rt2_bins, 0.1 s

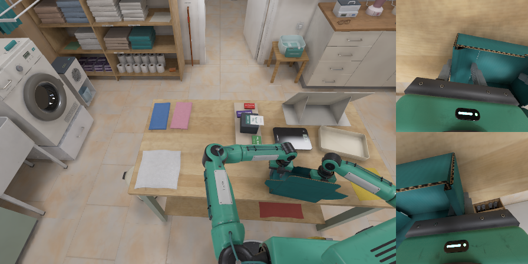R 465 -231 902, -32 6 -95, -17 -99 0, 11. L 529 -27 930, -14 2 -99, -17 -99 1, 45. Base. Camera 53 326 1988, 58 8 -81, 7 -100 -5

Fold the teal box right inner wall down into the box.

0 128 128 128 128 128 128 231 125 130 125 130 136 128 175 128 128 128
